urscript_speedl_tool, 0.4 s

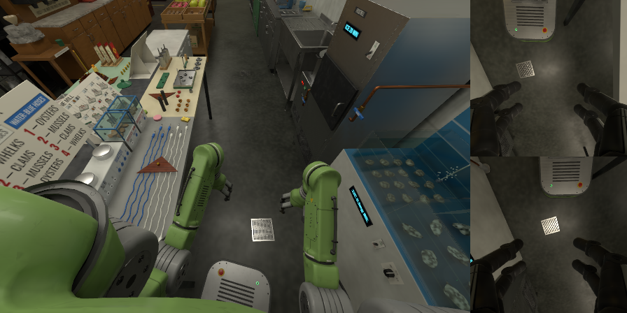R 239 657 236, 0 100 0, -97 0 23, 72, tips 19 -44 147, 18 44 147, -18 44 146, -18 -44 146. L -81 657 310, 0 100 0, -97 0 24, 80, tips 18 48 146, 18 -48 146, -18 -48 147, -18 48 147. Base. Camera 1657, 0 79 61, 100 0 0

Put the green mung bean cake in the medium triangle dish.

speedl(in_tool([0.000, 0.001, 0.000, 0.00, 0.00, 0.00]), a=5) # right
rq_move(109) # right
set_thumb([0.000, 0.000, 0.000]) # right
set_index([0.000, 0.000, 0.000]) # right
set_middle([0.000, 0.000, 0.000]) # right
set_ring([0.000, 0.000, 0.000]) # right
speedl(in_tool([0.000, 0.001, 0.000, 0.00, 0.00, 0.00]), a=5) # left
rq_move(93) # left
set_thumb([0.000, 0.000, 0.000]) # left
set_index([0.000, 0.000, 0.000]) # left
set_middle([0.000, 0.000, 0.000]) # left
set_ring([0.000, 0.000, 0.000]) # left
set_base([0.135, 0.010, 0.393])
